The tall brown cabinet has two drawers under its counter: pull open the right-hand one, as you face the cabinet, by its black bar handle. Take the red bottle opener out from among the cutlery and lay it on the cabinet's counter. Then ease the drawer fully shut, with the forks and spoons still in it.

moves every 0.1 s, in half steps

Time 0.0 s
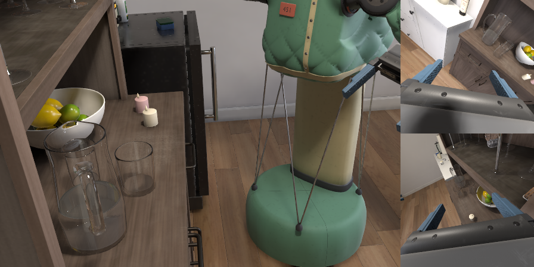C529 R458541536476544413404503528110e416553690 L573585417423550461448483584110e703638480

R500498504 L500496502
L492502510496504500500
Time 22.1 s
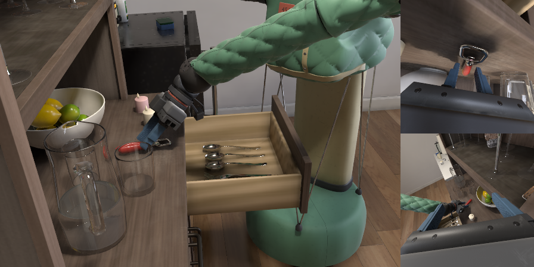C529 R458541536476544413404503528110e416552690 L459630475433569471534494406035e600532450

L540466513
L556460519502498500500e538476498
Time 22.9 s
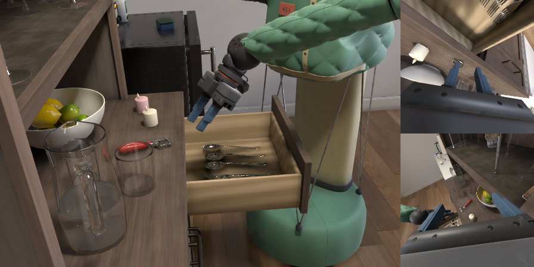C529 R458541536476544413404503528110e416552690 L494623482441578479551516415035e632528446

L610508517536478494500e596510499
R502496502 L610508517536478494500e606540497
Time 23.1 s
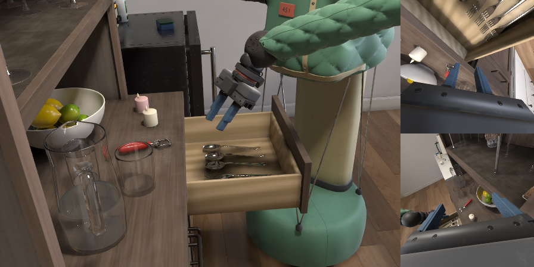C529 R458541536476544413404503528110e416552690 L507624484444582485558525423035e644529446

L608512515534478492500e614566495
L612518513534478492500e614560505
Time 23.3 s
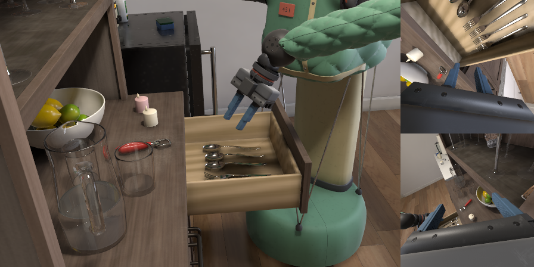C529 R458541537476544413404503528110e416552691 L518625485448585491565533432035e657536446

L610520513534478494500e612544515
L606518515534478494500e614546521
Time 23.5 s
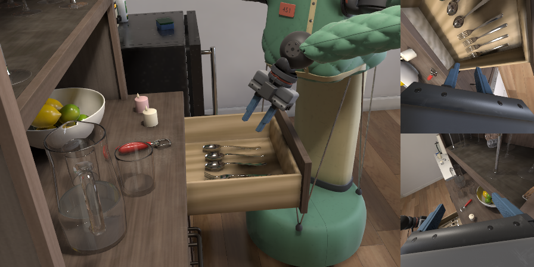C529 R458541536476544413404503528110e416552691 L530628486450587497571539442035e671540447

L608518515536476494500e624570528
L608520515536476494500e623574538
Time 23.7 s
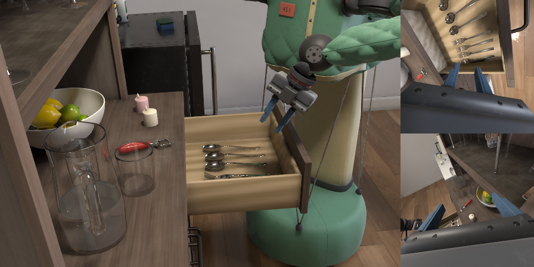C529 R458541536476544413404503528110e416552691 L542630488452588505577545454035e685548451

L608522515534478494500e617562548
L602524517534478494500e609554555
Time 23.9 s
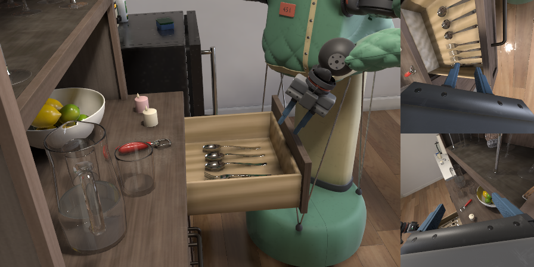C529 R458541536476544413404503528110e416553691 L554632489453588512581548467035e699555456

L598536527536478494500e599550557
L586548535534478494500
